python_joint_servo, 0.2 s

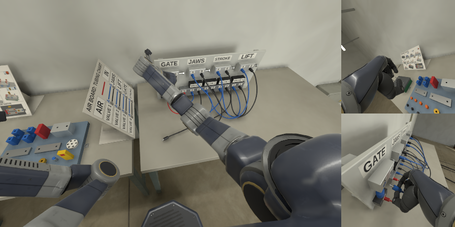R joints -1 65 -31 43 -16 -101 121, 691 -221 1034, 42 -7 -91, -16 -99 0, 3, tips 19 34 106, 19 58 107, 7 46 62, -10 44 56, -23 42 51. L joints -15 48 46 125 -22 -82 -25, 481 420 1208, 47 33 -82, -67 -47 -57, 9, tips 17 -30 106, 18 -65 108, 7 -43 74, -10 -40 66, -21 -39 59. Torso joints 658. Base. Head -20 50. Camera 107 -26 1514, 60 -22 -77, -34 -94 0
right.servo_j([-0.022, 1.130, -0.549, 0.758, -0.271, -1.766, 2.115])
right.gripper.move(0.003)
right.move_thumb(0.019, 0.034, 0.106)
right.move_index(0.019, 0.058, 0.107)
right.move_middle(0.007, 0.046, 0.062)
right.move_ring(-0.010, 0.044, 0.056)
right.move_little(-0.023, 0.042, 0.051)
left.servo_j([-0.257, 0.834, 0.800, 2.187, -0.381, -1.424, -0.431])
left.gripper.move(0.009)
left.move_thumb(0.017, -0.030, 0.106)
left.move_index(0.018, -0.065, 0.108)
left.move_middle(0.007, -0.043, 0.074)
left.move_ring(-0.010, -0.040, 0.066)
left.move_little(-0.021, -0.039, 0.059)
torso.move(0.658)
base.move(0.000, 0.000, 0.000)
head.move(-0.351, 0.874)

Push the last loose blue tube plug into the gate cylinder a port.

right.servo_j([-0.033, 1.151, -0.546, 0.702, -0.266, -1.723, 2.110])
right.gripper.move(0.000)
right.move_thumb(0.021, 0.043, 0.102)
right.move_index(0.021, 0.049, 0.102)
right.move_little(-0.022, 0.042, 0.051)
left.servo_j([-0.257, 0.834, 0.800, 2.186, -0.381, -1.423, -0.431])
left.move_thumb(0.017, -0.029, 0.106)
left.move_index(0.017, -0.064, 0.107)
left.move_middle(0.007, -0.044, 0.074)
left.move_ring(-0.010, -0.041, 0.065)
